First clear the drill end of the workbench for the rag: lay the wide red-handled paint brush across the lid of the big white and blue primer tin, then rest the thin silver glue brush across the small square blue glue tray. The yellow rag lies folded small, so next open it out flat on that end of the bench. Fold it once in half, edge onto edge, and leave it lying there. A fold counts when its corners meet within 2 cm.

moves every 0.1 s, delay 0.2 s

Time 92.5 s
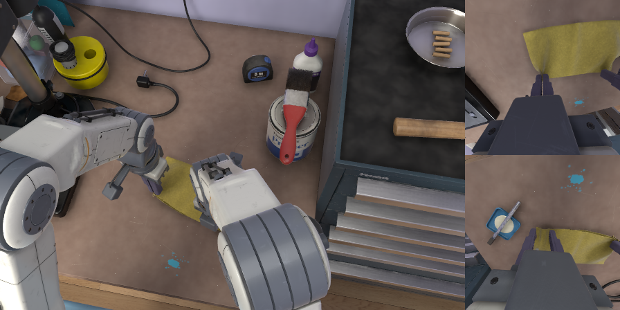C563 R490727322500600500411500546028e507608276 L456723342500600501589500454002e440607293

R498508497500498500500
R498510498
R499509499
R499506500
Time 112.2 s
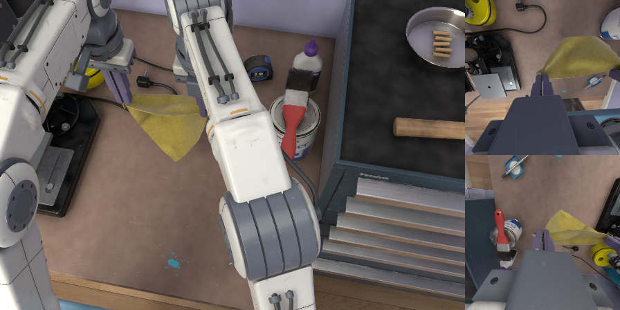C563 R487672357500600500402500519003e507613287 L449672365500600501598500481002e435607292

hold
hold
hold
hold
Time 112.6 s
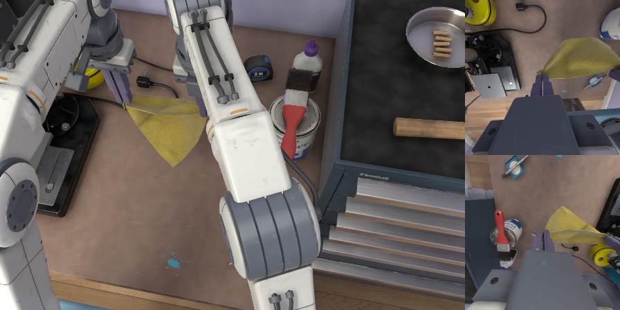C563 R487672357500600500402500519003e507613287 L449672365500600501598500481002e435607292

hold
hold
hold
hold
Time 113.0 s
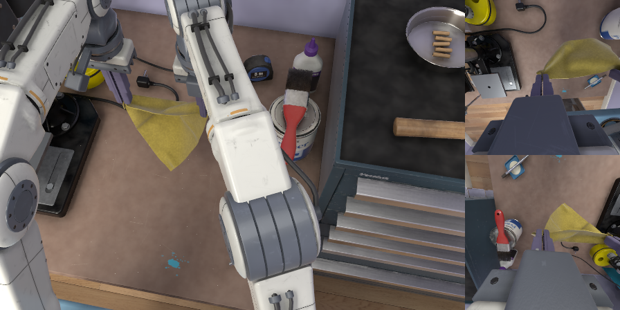C563 R487672357500600500402500519003e507613287 L449672364500600501598500481002e435607292

hold
hold
hold
hold
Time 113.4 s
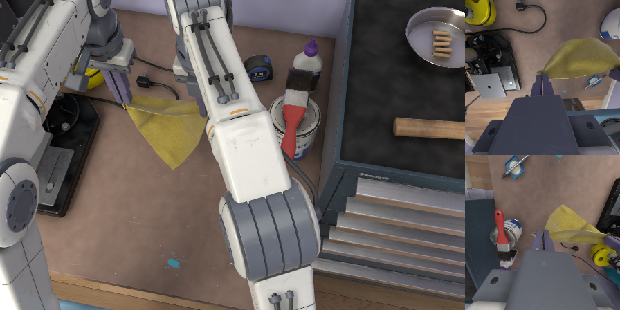C563 R487672357500600500402500519003e507613287 L449672364500600501598500481002e435607292

hold
hold
hold
hold
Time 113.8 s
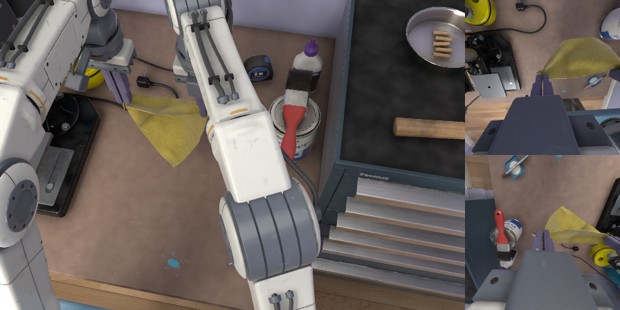C563 R487672357500600500402500519003e507613287 L449672364500600501598500481002e435607292

hold
hold
hold
hold
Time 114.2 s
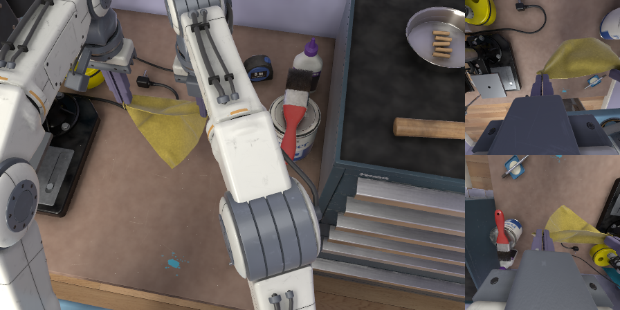C563 R487672357500600500402500519003e507613287 L449672364500600501598500481002e435607292

hold
hold
hold
hold
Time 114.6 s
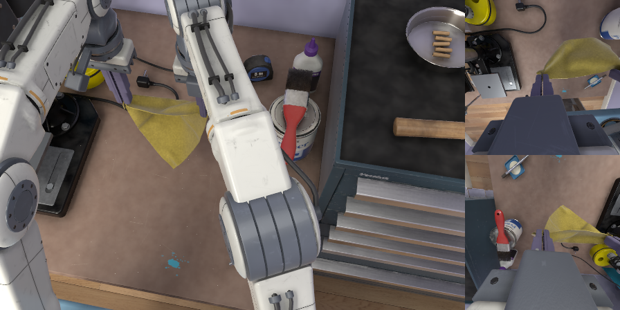C563 R487672357500600500402500519003e507613287 L449672364500600501598500481002e435607292

hold
hold
hold
hold
hold
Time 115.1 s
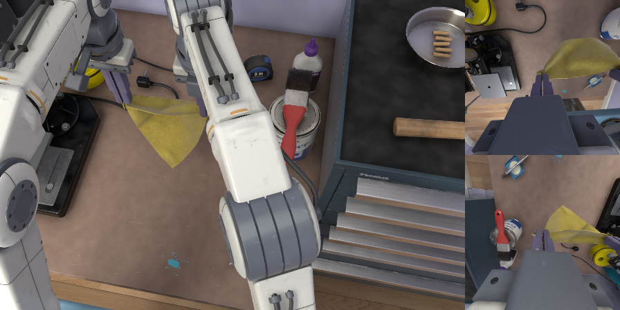C563 R487672357500600500402500519003e507613287 L449672364500600501598500481002e435607292

hold
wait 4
R502500499
R504500499
R506500499
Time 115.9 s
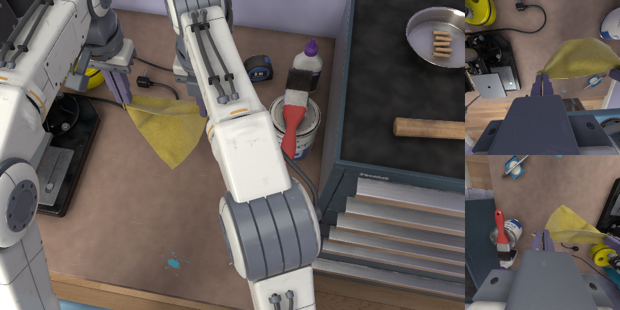C563 R487672357500600500402500519003e507613287 L449672364500600501598500481002e435607292

R507500499
R507500499
R506500499
R506500500
